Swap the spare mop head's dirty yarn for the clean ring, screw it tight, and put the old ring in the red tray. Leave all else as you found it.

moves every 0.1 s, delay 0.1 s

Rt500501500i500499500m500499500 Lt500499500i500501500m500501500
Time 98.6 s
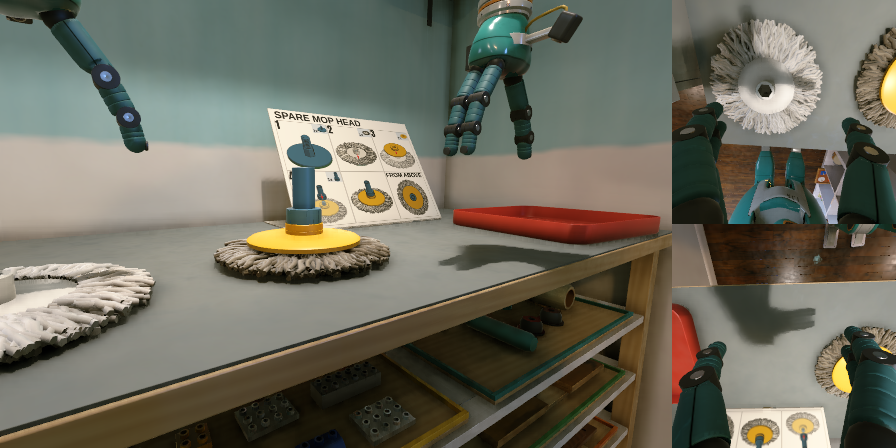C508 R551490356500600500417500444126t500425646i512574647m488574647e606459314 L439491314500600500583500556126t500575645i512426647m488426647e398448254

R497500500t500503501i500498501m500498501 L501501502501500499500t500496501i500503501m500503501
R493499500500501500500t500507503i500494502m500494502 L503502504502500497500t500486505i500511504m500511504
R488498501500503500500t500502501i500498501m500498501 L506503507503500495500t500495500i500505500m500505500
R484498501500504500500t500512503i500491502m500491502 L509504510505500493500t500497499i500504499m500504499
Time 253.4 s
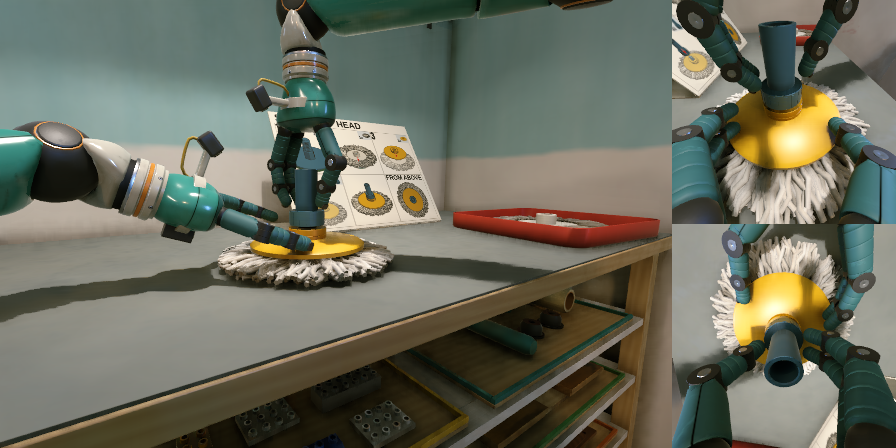C508 R490505363499600500426499567042t500470645i512529647m488529647e559448334 L482516357578535552553509415100t500559646i512442647m488442647e409506258

Rt500504501m500495500
Ri500494500
Rt500505500i500494500m500495500
Rt500506500i500494500m500495500
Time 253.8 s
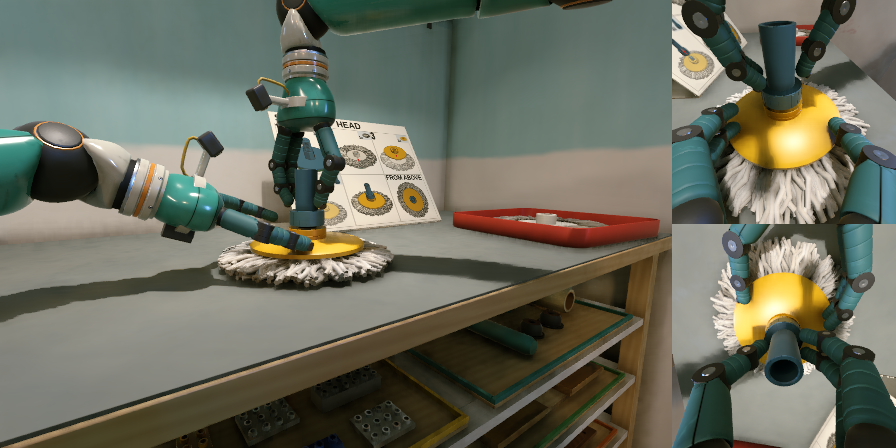C508 R490505363499600500426499567033t500474646i512524647m488525646e559447334 L482516357578535552553509415100t500559646i512442647m488442647e409506258

Rt500506500i500494500m500495500
Rt500501500i500494500m500495500 Lt500497500
Ri500494499m500495500
Ri500499499m500498500
Rt500514496i500492497m500493498
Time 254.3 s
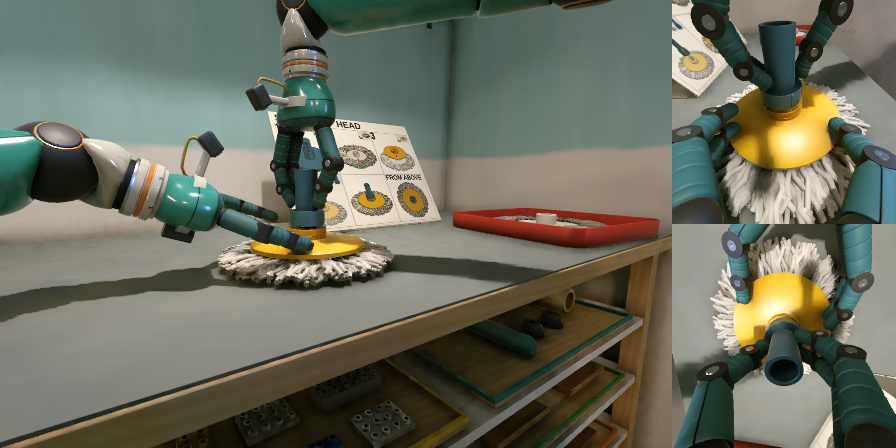C508 R490505363499600500426499567025t500476646i512519647m488519647e559447334 L482516357578535552553509415100t500559645i512442647m488442647e409506258

Rt500525489i500484493m500486494
Rt500533484i500477490m500479491 Lt500497501
Rt500530485i500477490m500479491
R500501502499502500500
R500501502499510500500m500479491
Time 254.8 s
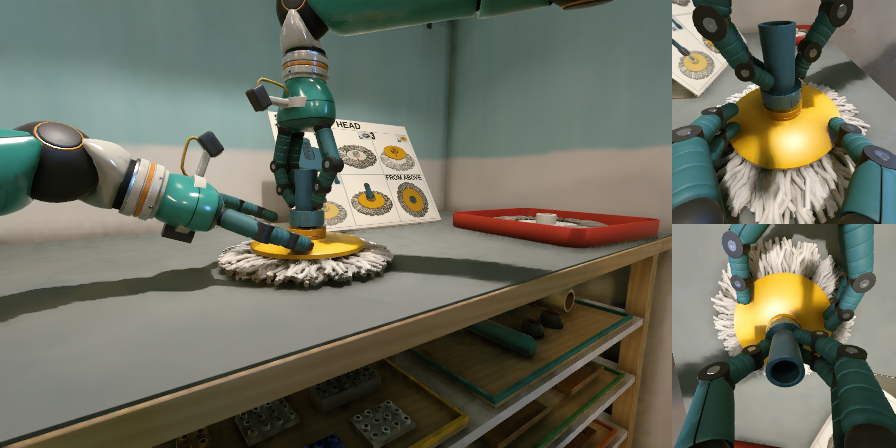C508 R490505363499600500426499568021t500480645i512517646m488518646e559448334 L482516357578535552553509416099t500559645i512442647m488442647e409506258

R500501501500521499500
R499502501500532499500
R499502501500541500500
R500502501500544500500
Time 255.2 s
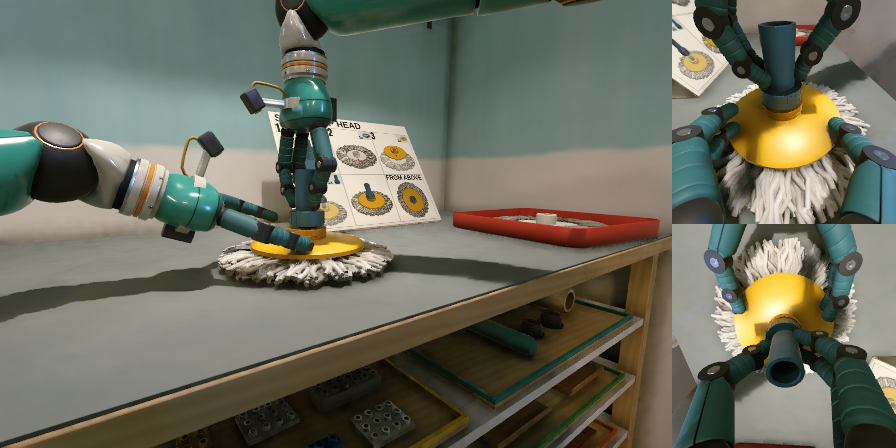C508 R490505363500600500449500586021t500480645i512517646m488518646e558447334 L482516357578535552553509415099t500559645i512442647m488442647e409506258

R500502501500545500500
R500502501499545500500
R500502501499545500500
R500502501500545500500 Lt500498501
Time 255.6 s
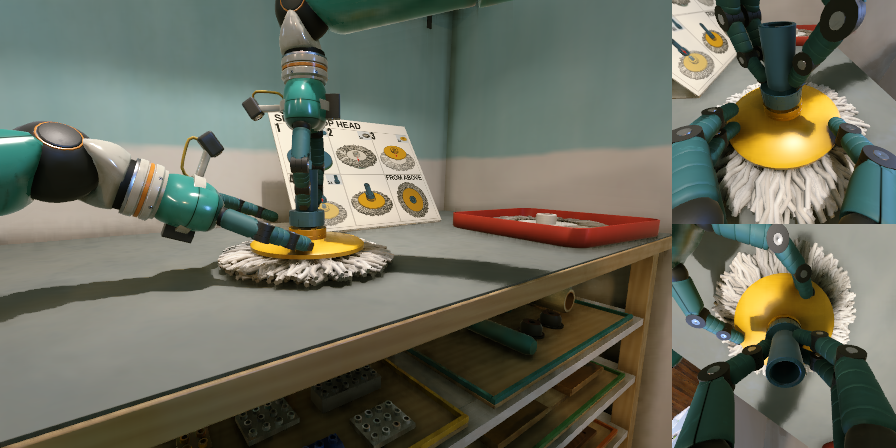C508 R490505363500600500522500598020t500480645i512517646m488518646e558443333 L482516357578535552553509415099t500559645i512442647m488442647e409506258

R500502501500545500500
R500502501499545500500
R499502501499545500500
R499502501500545500500
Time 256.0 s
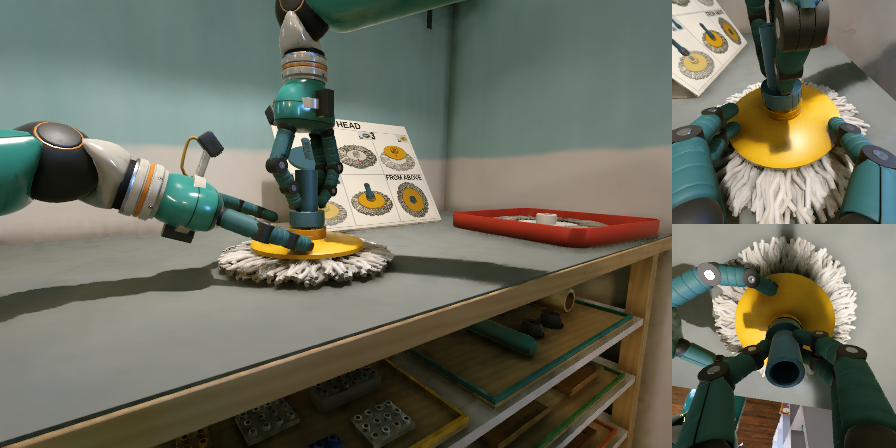C508 R490505363500600500578500562020t500480645i512517646m488518646e557441332 L482516357578535552553509415100t500559646i512442647m488442647e409506258

R500501501500545500500
R500501500500545500500
R499502501499545500500
R499501501499545500500 Lm500504500
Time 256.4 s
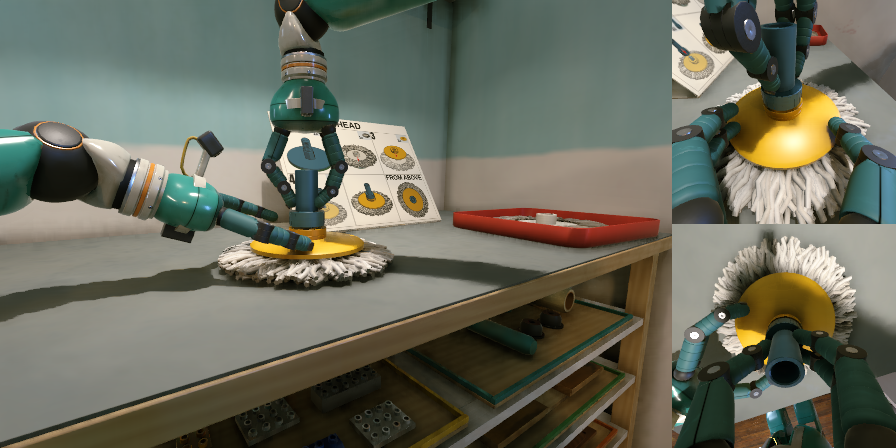C508 R490505363500600500600500508020t500480645i512517646m488518646e557439331 L482516357578535552553509415100t500559646i512442647m488442647e409506258

R499501500500545500500 Lt500498500
R499502500500545500500 L500512500
R499501500500545501500
R499501501500545500500
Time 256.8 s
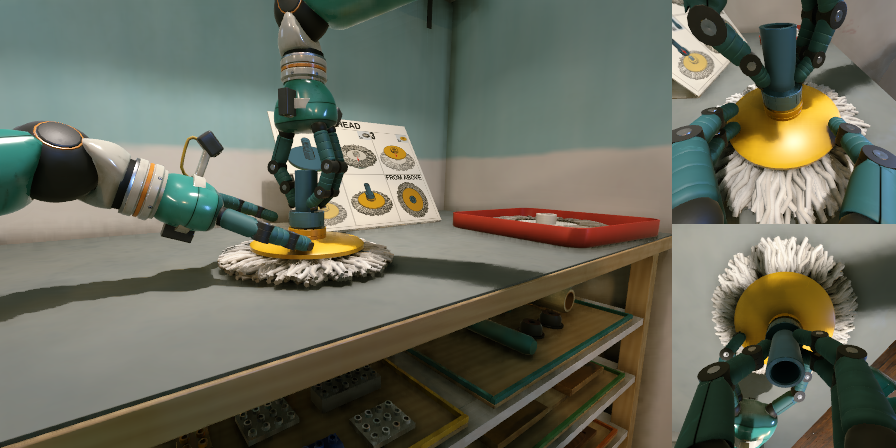C508 R490506363500600500577500437020t500480645i512517646m488518646e555436330 L482516357578536552553509415100t500559646i512442647m488442646e409506258

R499501501500545500500
R499501501500545500500 Lm500504501
R499501501500545501500
R499502501500546501500
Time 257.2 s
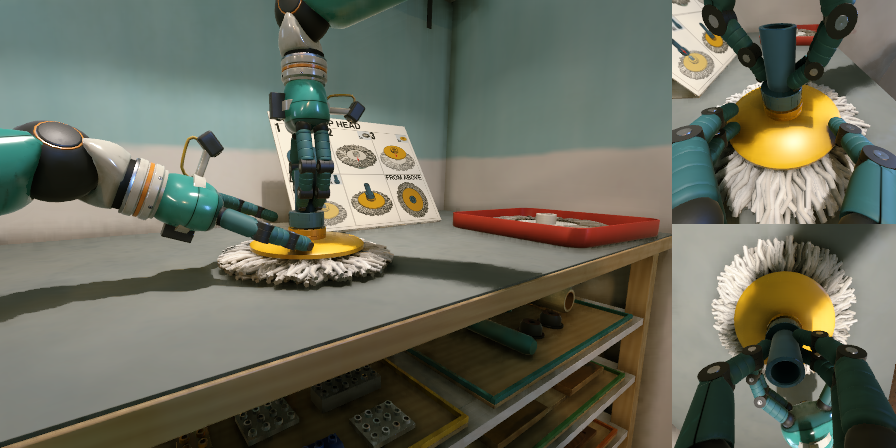C508 R490506363500600500521500402020t500480645i512517646m488518646e555435329 L482516357578536552553509415100t500559645i512442647m488442646e409506258

R499501501500545500500
R499501501500545500500
R499501501500545500500
R499501501500545500500
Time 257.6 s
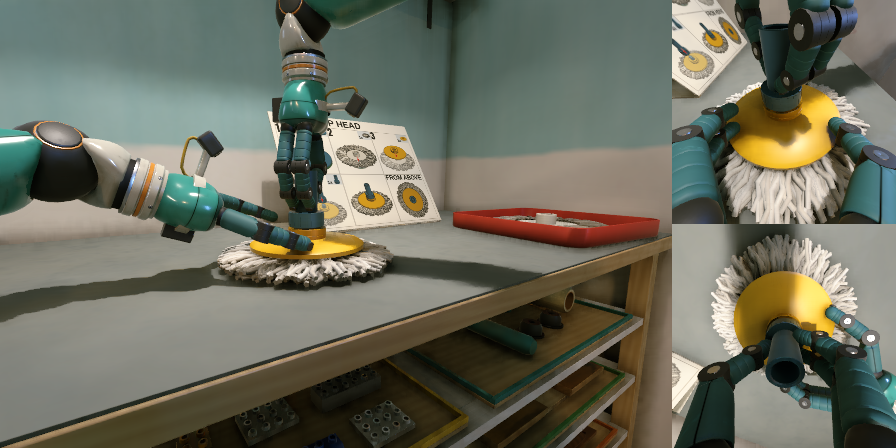C508 R490506363500600500454500411020t500480645i512517646m488518646e555434329 L482516357578536552553509415100t500559645i512442647m488442646e409506258

R499502501500545500500
R499501501500545500500
R499501502500545500500 Lm500504501
R499501502500543500500
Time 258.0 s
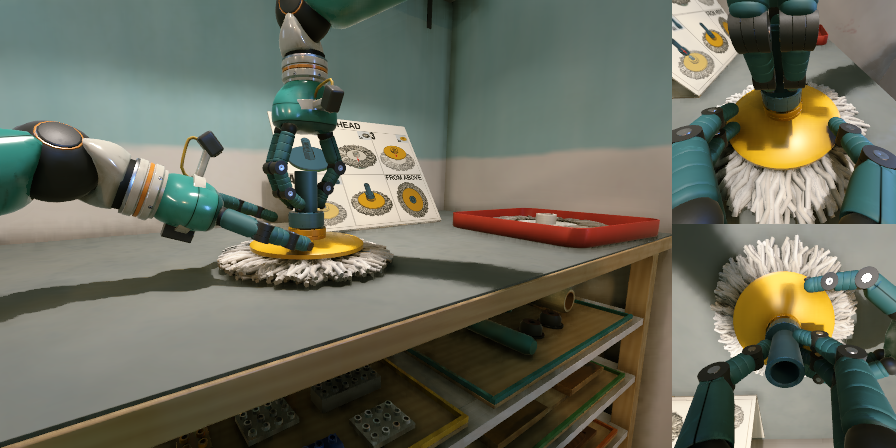C508 R490506363500600500409500459020t500480645i512517646m488518646e555435329 L482516357578536552553509416100t500559645i512442647m488442646e409506258

R499501502500535500500
R499501502500525500500
R499501502500513500500
Lt500499500
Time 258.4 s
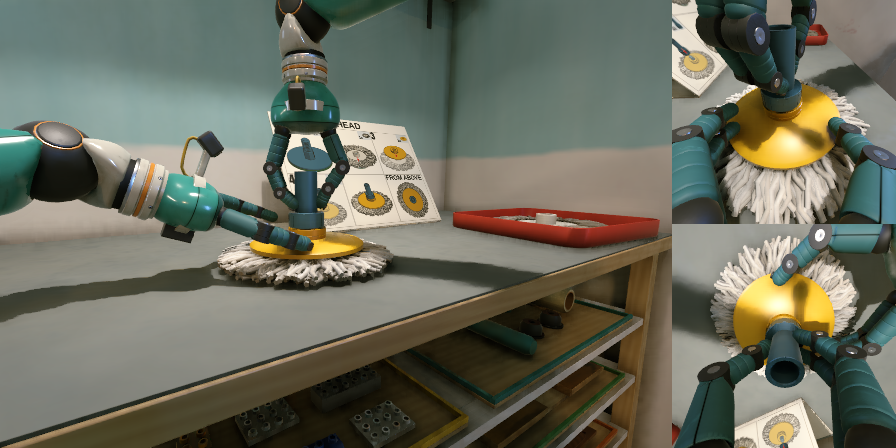C508 R490506363500600500400500504020t500480645i512517646m488518646e555435329 L482516357578536552553509416099t500559645i512442647m488442647e409506258

hold
Ri500478491m500478490
R500501501500500500500t500519492i500485495m500485494
Rt500505499i500496499m500496499 Lt500499501
Rt500499500i500501500m500501500 Lm500504501
Rt500498500i500502500m500502500
Rt500497500i500503500m500503500
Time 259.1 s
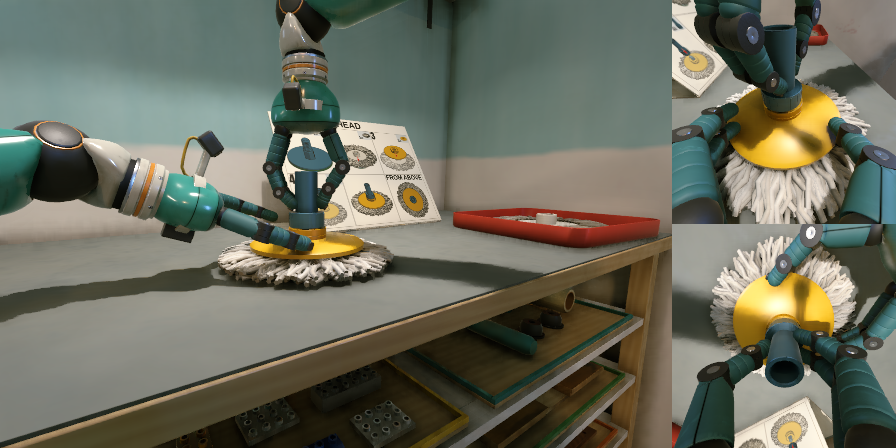C508 R490506363500600500400500506025t500477645i512519646m488520646e555435329 L482516357578536552553509416100t500559646i512442647m488442647e409506258

Rt500495500i500506500m500506500
Rt500491500i500511500m500510500
Rt500494500i500508500
Rt500497500m500505500
Lm500503501
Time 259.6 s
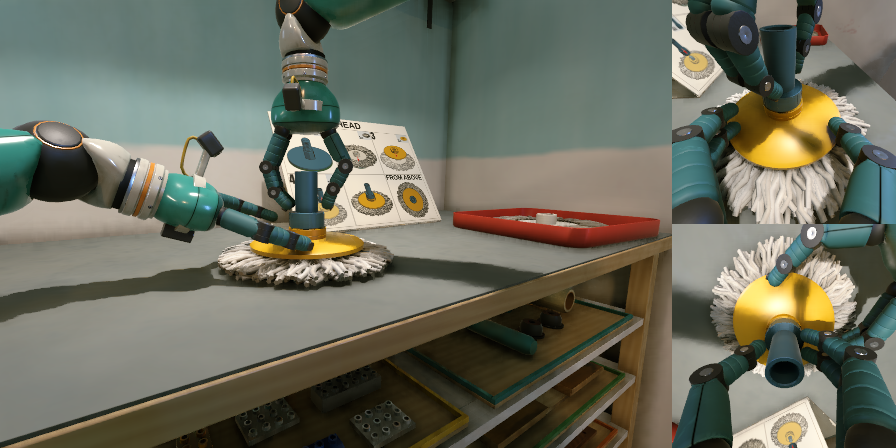C508 R490506363500600500400500506042t500470646i512528647m488528646e555435329 L482516357578536552553509416100t500559646i512442647m488442647e409506258

R500500501500498500500
R500500502500491500500e503506503 Lt500499500
R500499502500480500500
R501500502500465500500
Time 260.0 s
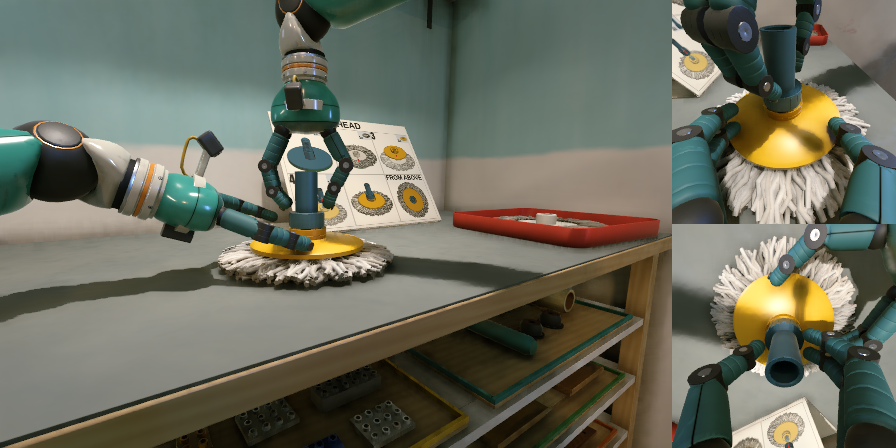C508 R490506363500600500400500500042t500470646i512529647m488529646e556436330 L482516357578536552553509416099t500559646i512442647m488442647e409506258

R500501501500454500500e503506502 Lm500503500
R500501500500450500500
R500501501500449500500
R500500501500448500500
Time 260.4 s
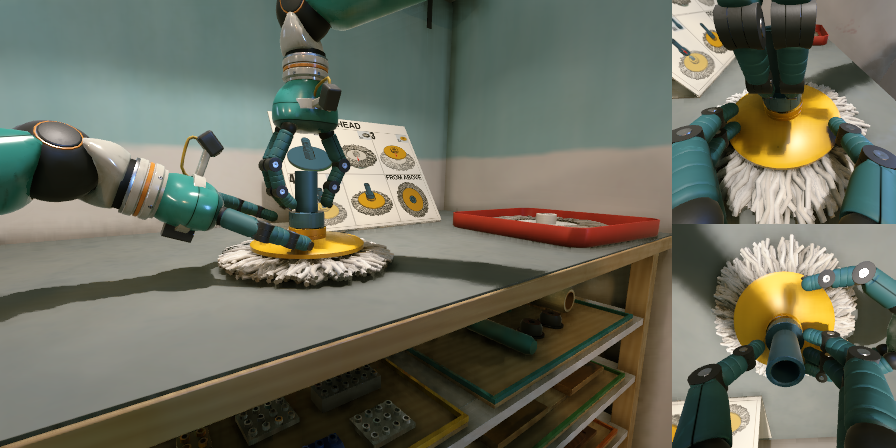C508 R490505363500600500425500434042t500470646i512529647m488529646e557438331 L482516357578536552553509416100t500559645i512442647m488442647e409506258

R500501501500448500500e502506503
R500501501500449500500
R500501501500449500500 Lm500502500
R499501501500449500500e500505502
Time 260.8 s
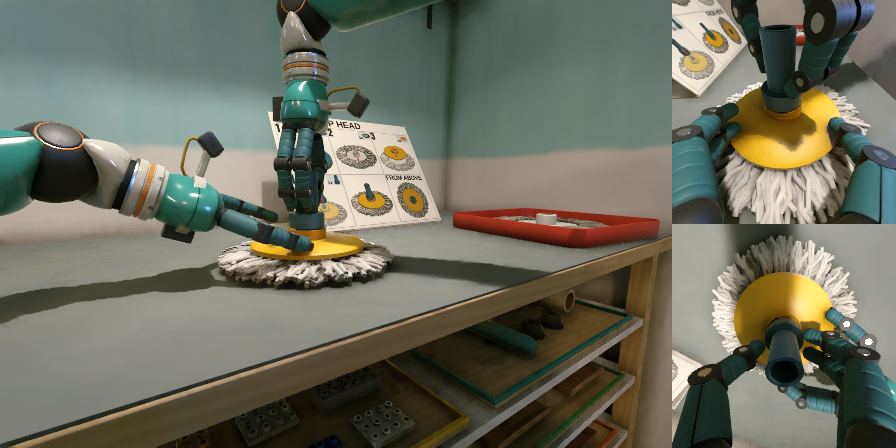C508 R490506363500600500493500400042t500470646i512529647m488529646e558440331 L482517357578536552553509416100t500559645i512442647m488442647e409506258

R500501501500449500500
R500501501500449500500
R499500501500448500500e500505502
R499501501500448500500
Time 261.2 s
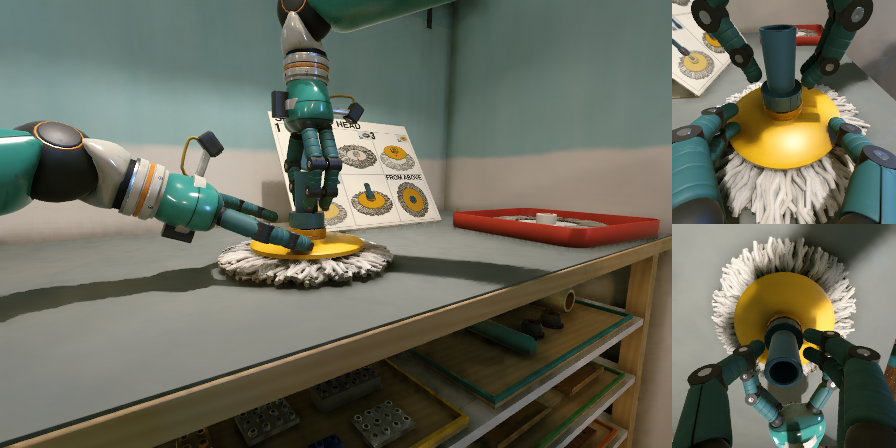C508 R490505363500600500564500424042t500470646i512529647m488529646e558442332 L482516357578536552553509415100t500559645i512442647m488442646e409506258

R500502501500449500500
R500501501500449500500e501504501 Lm500502501
R500501501500449500500
R501501501500449500500
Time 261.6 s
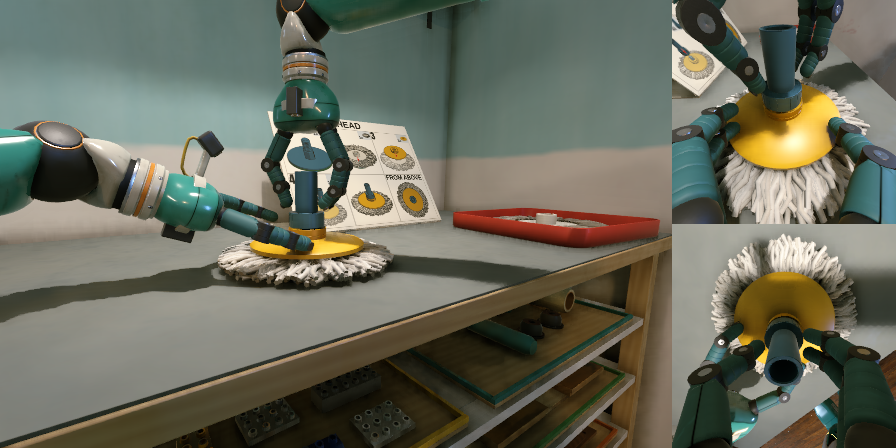C508 R490505363500600500598500481042t500470646i512529647m488529646e558443333 L482516357578536552553509415100t500559645i512442647m488442646e409506258

R500500501500449500500e501504502
R500500501500448500500
R500502501500452500500
R500502500500462500500
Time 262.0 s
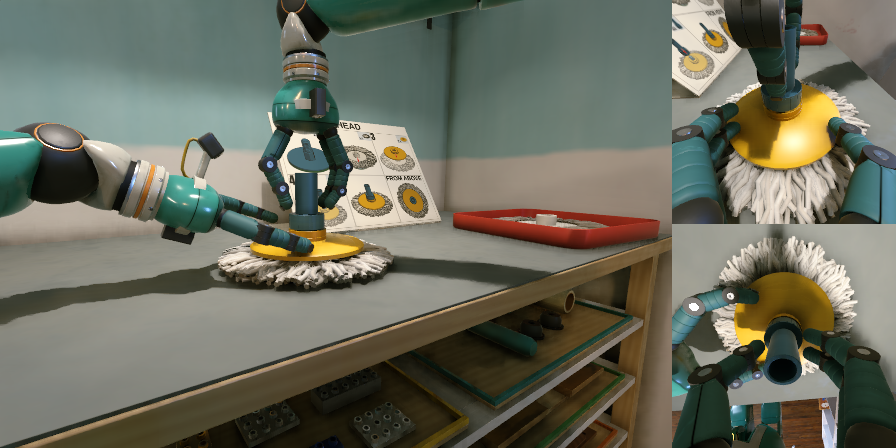C508 R490506363500600500578500562042t500470646i512529647m488529646e558445333 L482517357578536552553509415100t500559645i512442647m488442647e409506258

R500500501500473500500e500504501 L500513500
R500500502500487500500
R500501502500496500500 L500512500
hold
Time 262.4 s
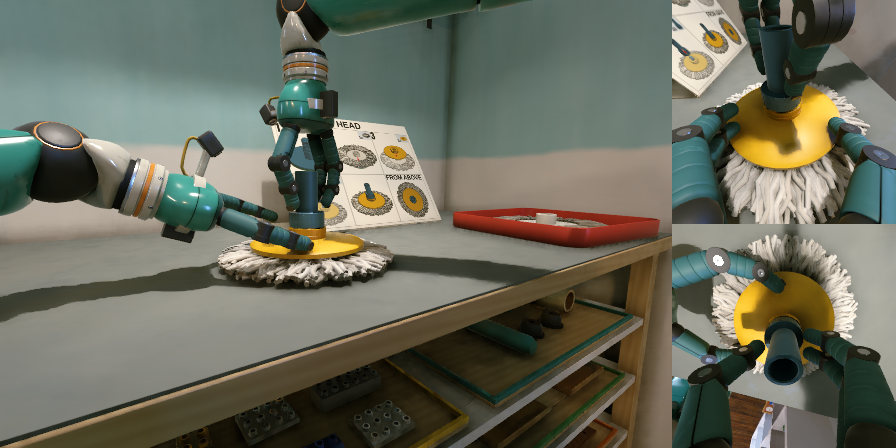C508 R490505363500600500554500584042t500470646i512529647m488529646e559445333 L482516357578535552553509416100t500559645i512442647m488442647e409506258

Rt500505500i500495500m500496500
hold
Rt500505500m500496500
Rt500505500i500495500m500496500
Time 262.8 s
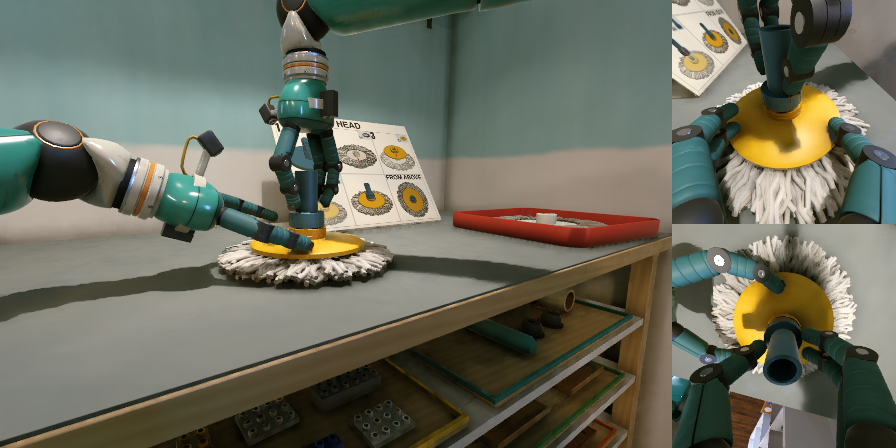C508 R490505363500600500553500584035t500474646i512525647m488526646e559445333 L482516357578536552553509415100t500559645i512442647m488442647e409506258

Rt500505500i500495500m500496500
Rt500501500i500495500m500496500
R500501501i500495500m500496500
Ri500495500m500496500
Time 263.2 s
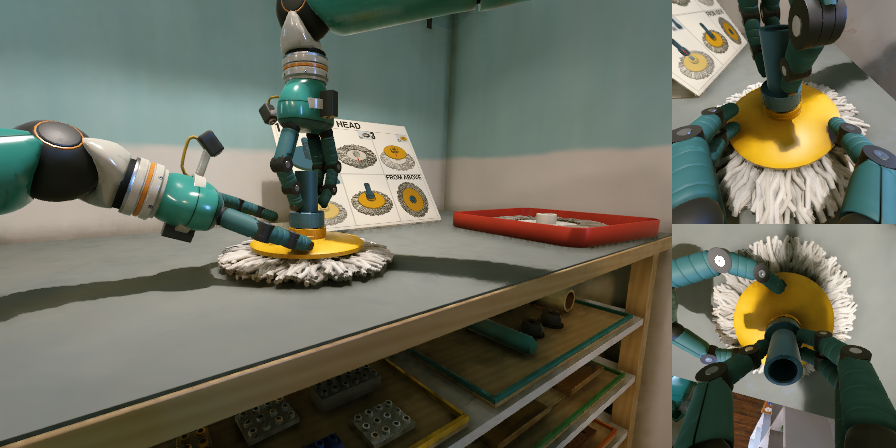C508 R490505363500600500554500584028t500476646i512520646m488522646e559445333 L482516357578536552553509415100t500559645i512442647m488442647e409506258

Ri500495500m500496500 Lm500502500
Ri500501500m500496501
Ri500501500m500496501
Rm500495500
Rt500508498i500493498m500495498 Lt500500501
Rt500518493i500485495m500488494
Rt500527488i500479491m500481491
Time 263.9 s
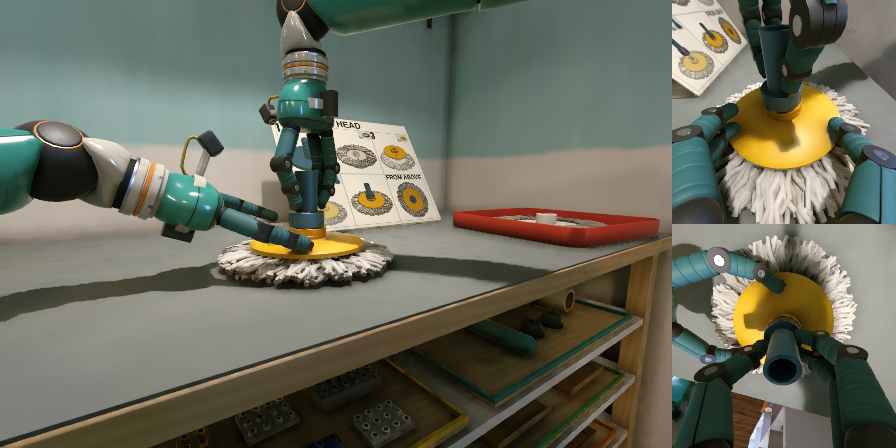C508 R490505363500600500554500584024t500476646i512518647m488517647e559445333 L482516357578536552553509415100t500559646i512442647m488442646e409506258

Rt500522491i500483493m500484493
Rt500522490i500483493m500484493
R500500501500503500500t500526488i500480492m500480492 Lt500500499
R500500501500510500500t500528487i500478491m500479491
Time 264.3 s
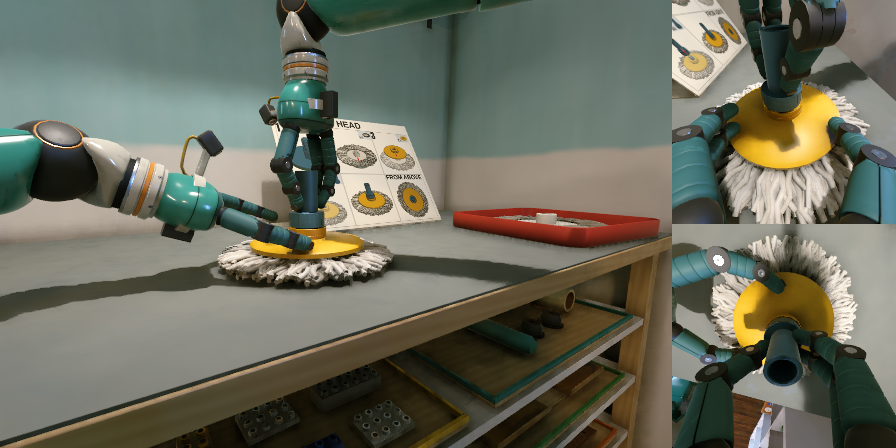C508 R490506363500600500554500584021t500478645i512517646m488516646e559445333 L482516357578536552553509415100t500559646i512442647m488442646e409506258

R500500501500519500500t500524489i500481492m500482492
R500500501499529500500t500519492i500485494m500486494
R500500500499537500500
R500500500500540500500e501499500 Lm500502501
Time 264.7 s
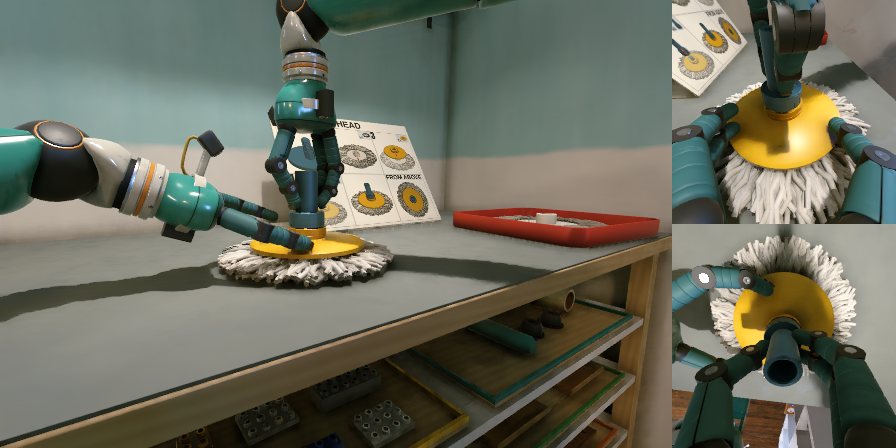C508 R490506363500600500579500561021t500478645i512516646m488516646e558444333 L482516357578536552553509415100t500559645i512442647m488442646e409506258

R500500500500540500500
R500500500500540500500 Lt500500501
R500500500500537500500
R500500500500529500500e500500500
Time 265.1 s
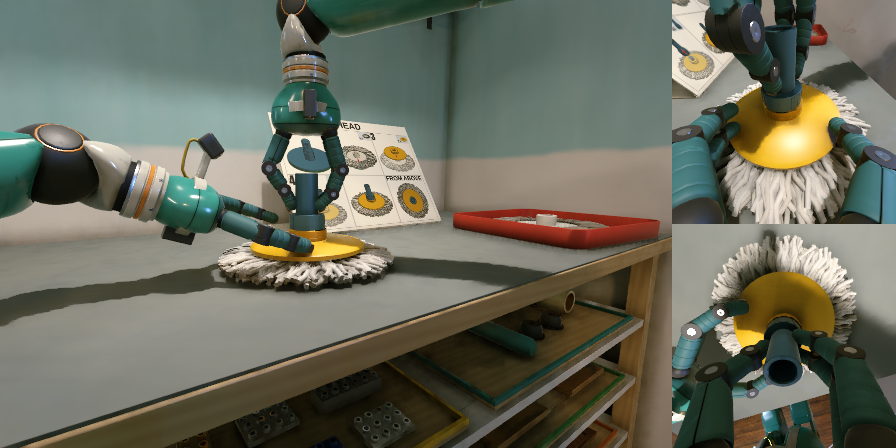C508 R490506363500600500600500506021t500478645i512517646m488516646e558443333 L482517357578536552553509415100t500559645i512442647m488442647e409506258

R500500500499522500500
R500500500499517500500t500520492i500484494m500485494
R500500500500514500500t500523490i500482493m500483493
R500500500500513500500t500525489i500481492m500481492 Lm500501500
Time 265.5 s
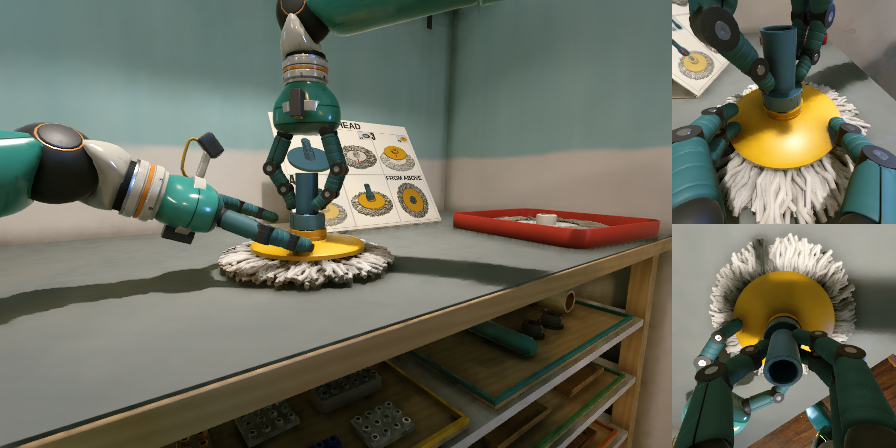C508 R490506363500600500597500474021t500478645i512516646m488516646e558443333 L482517357578536552553509415100t500560646i512442647m488442647e409506258

R500500500500513500500t500523490i500482493m500483493
R500500500500513500500t500526488i500480491m500480491
R500500500500513500500t500528487i500478491m500479491
R500500500500513500500
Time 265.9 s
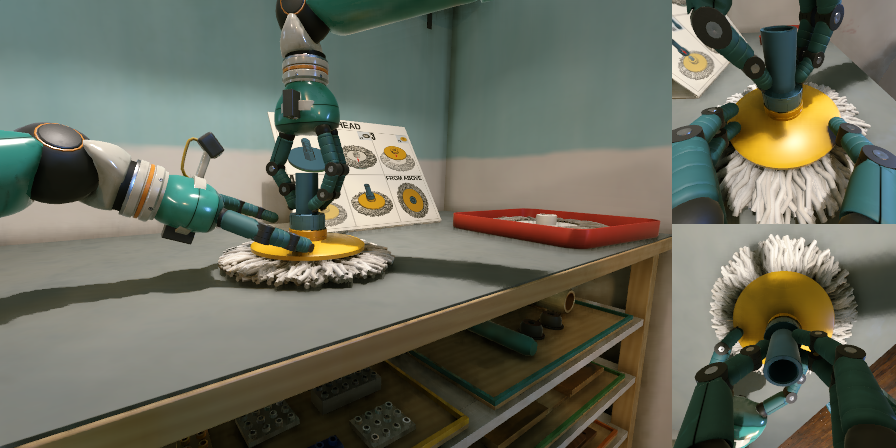C508 R490506363500600500591500458021t500478645i512516646m488516646e558443332 L482517357578536552552509415100t500560646i512442647m488443647e409506258

R499500500500513500500 Lt500499500
R499500501500513500500i500479491e500502500
R499499501500513501500
R500499501500514501500
